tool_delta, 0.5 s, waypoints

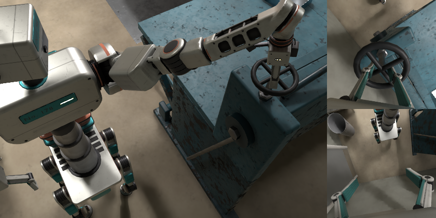R -436 880 225, 2 100 -2, 87 -1 49, 144. L 365 848 619, 18 98 -3, 25 -2 97, 42. Camera 2300, 0 86 51, 100 0 0

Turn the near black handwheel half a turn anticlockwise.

R500499500500500500501 L501500500500500500523
